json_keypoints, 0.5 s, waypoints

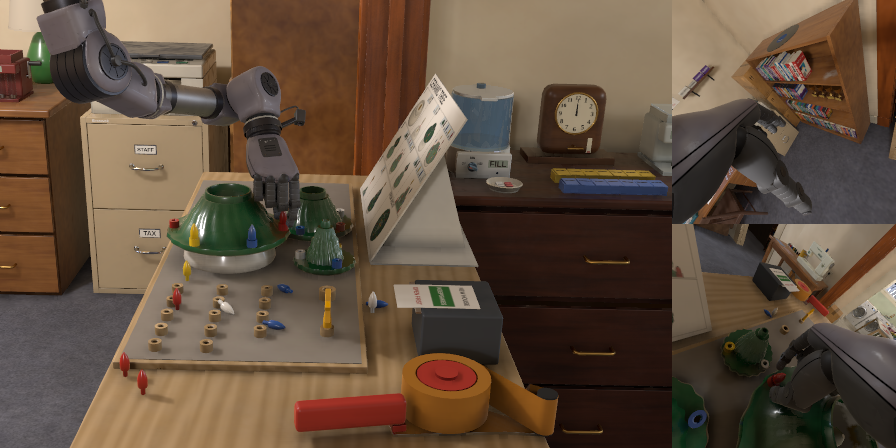R 309 -500 949, 0 0 -100, -61 -79 0, 14, tips 15 26 124, 22 66 126, 5 44 70, -12 42 62, -27 38 57. L 488 386 1467, 0 0 -100, -100 0 0, 96, tips 15 12 123, 26 -105 124, 5 -106 125, -16 -106 122, -40 -102 103. Base. Camera -838 -1246 1439, 82 46 -34, 50 -87 3
{"right": {"points": [309.5, -499.9, 1069.5, 319.5, -486.7, 949.4, 298.8, -513.4, 949.5], "thumb": [15.3, 26.5, 124.3], "index": [22.2, 66.2, 125.7], "middle": [5.0, 44.3, 70.3], "ring": [-11.5, 41.6, 61.6], "little": [-27.3, 38.4, 56.7]}, "left": {"points": [488.1, 385.8, 1587.3, 430.2, 386.0, 1467.2, 546.2, 385.9, 1467.4], "thumb": [15.0, 12.0, 123.1], "index": [25.9, -105.4, 124.4], "middle": [5.0, -106.2, 125.3], "ring": [-16.1, -106.3, 121.7], "little": [-39.7, -102.0, 103.2]}, "base": [0.0, 0.0, 0.000]}

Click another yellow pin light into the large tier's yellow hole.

{"right": {"points": [280.9, -506.1, 1113.4, 289.6, -492.2, 993.3, 272.0, -520.4, 993.4], "thumb": [15.5, 26.3, 124.3], "index": [22.5, 66.0, 125.8], "middle": [5.0, 43.5, 74.3], "ring": [-11.4, 39.8, 65.9], "little": [-27.3, 37.7, 59.4]}, "left": {"points": [488.1, 385.9, 1587.1, 430.3, 386.0, 1467.1, 546.3, 385.9, 1467.2]}, "base": [-0.1, 0.2, 0.000]}
